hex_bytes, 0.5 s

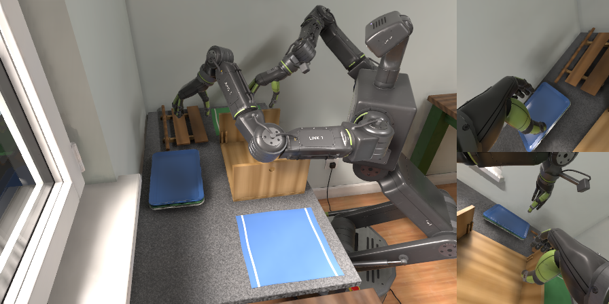R 114 526 1019, -18 98 -7, -98 -19 -8, 57, tips 15 10 124, 21 81 125, 4 84 125, -12 84 122, -27 85 110. L -122 522 950, 3 100 0, 98 -3 -19, 73, tips 15 -3 124, 21 -90 125, 4 -92 125, -12 -91 122, -27 -90 109. Base. Camera 763, -1 59 81, 100 1 0

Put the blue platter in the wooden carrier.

82ECF59E2800800800A2B7FF84A8008007AB80180178880180078080180379F80892C58A8E278F82959B4558008128017FF7EC800800818800800800800800800800800800800
